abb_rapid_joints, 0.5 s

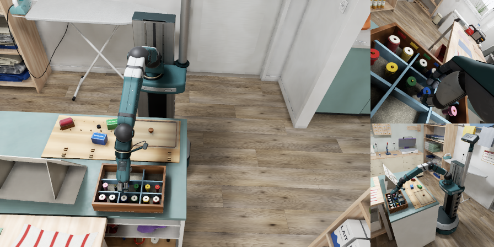R joints 2 49 69 25 0, 786 -14 61, 0 0 -100, 100 -4 0, 24, tips 15 27 124, 22 65 126, 4 67 126. Torso joints 588. Base. Camera 1401 212 1133, -68 0 -73, -5 100 6
MoveAbsJ [2.3,49.4,68.7,25.0,-0.1], vmax, fine, tool0;
g_MoveTo 24.3;
Set_thumb [15.4,27.0,124.5];
Set_index [21.6,65.3,125.7];
Set_middle [4.3,67.4,126.0];
Set_torso [587.6];
Set_base [0.0,0.0,0.0];

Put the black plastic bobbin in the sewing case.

MoveAbsJ [3.2,43.4,73.5,26.2,0.0], vmax, fine, tool0;
g_MoveTo 24.5;
Set_thumb [15.4,26.6,124.8];
Set_index [21.6,66.9,125.7];
Set_middle [3.8,66.7,125.4];
